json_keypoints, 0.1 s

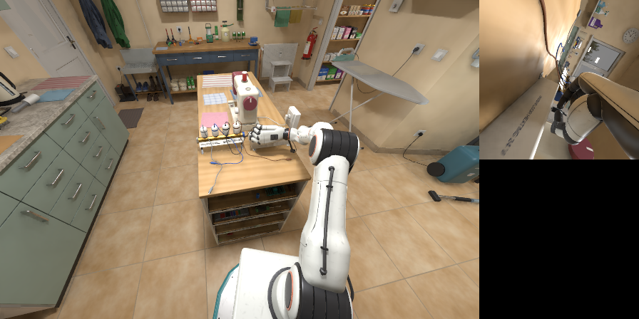R 811 200 82, 74 62 -26, -64 77 2, 0, tips 24 52 154, 26 79 157, 9 63 92, -14 60 82, -31 59 74. Camera 21 169 686, 67 10 -74, 16 -99 0
{"arm": {"points": [722.1, 125.6, 113.2, 817.5, 192.1, 82.1, 804.7, 207.5, 82.4], "thumb": [24.4, 51.6, 154.1], "index": [25.9, 79.0, 156.9], "middle": [9.2, 63.4, 91.6], "ring": [-14.1, 59.7, 81.8], "little": [-30.6, 58.5, 74.1]}}

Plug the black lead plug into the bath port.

{"arm": {"points": [723.1, 125.4, 112.0, 818.7, 191.7, 80.8, 805.7, 207.5, 81.2], "thumb": [25.3, 57.8, 151.6], "index": [26.9, 71.0, 152.9], "middle": [9.2, 63.4, 89.6], "ring": [-14.2, 60.7, 79.8], "little": [-30.6, 59.5, 73.1]}}
